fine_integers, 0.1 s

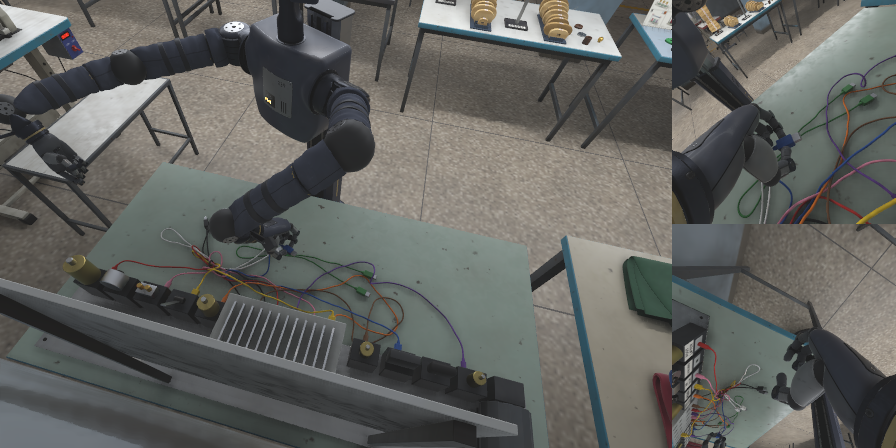R 656 -242 154, -24 91 -34, 9 -33 -94, 10, tips 18 29 107, 18 65 108, 6 43 74, -10 41 66, -22 40 59. L 414 327 104, -2 26 -97, 99 10 0, 5, tips 19 -32 107, 19 -59 109, 7 -45 63, -10 -42 56, -22 -42 51. Base. Camera 684 677 862, -46 -34 -82, -65 76 5
65645,-24172,15410,-19058,-2461,1683,1049,1769,2859,10665,1786,6496,10788,605,4319,7424,-1006,4054,6583,-2169,3957,5939,41352,32661,10352,-19676,-21797,-2622,512,1860,-3226,10691,1889,-5934,10874,656,-4540,6253,-1036,-4202,5626,-2163,-4161,5093,0,0,0

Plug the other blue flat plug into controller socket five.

65649,-24205,15363,-19052,-2459,1687,1054,1742,2827,10612,1789,6562,10790,593,4355,7389,-1005,4054,6594,-2159,3958,5945,42416,32527,10559,-21260,-20420,-2818,0,1984,-5141,9572,2210,-3948,9543,659,-4503,6290,-1013,-4190,5646,-2103,-4118,5117,-1,0,2
